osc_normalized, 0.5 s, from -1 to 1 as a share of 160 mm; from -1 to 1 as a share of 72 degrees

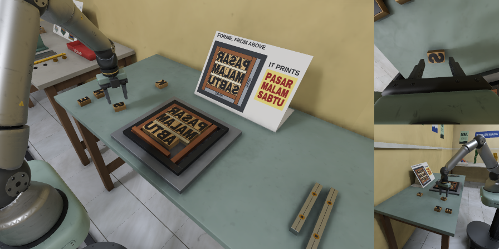R 489 289 56, 0 0 -100, 95 -31 0, 62. Base. Camera 112 -468 587, 56 51 -66, 67 -74 -1

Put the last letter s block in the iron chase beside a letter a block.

[-0.007, 0.008, -0.151, 0.000, 0.000, -0.013, -0.12, 0.000, 0.000, 0.000]
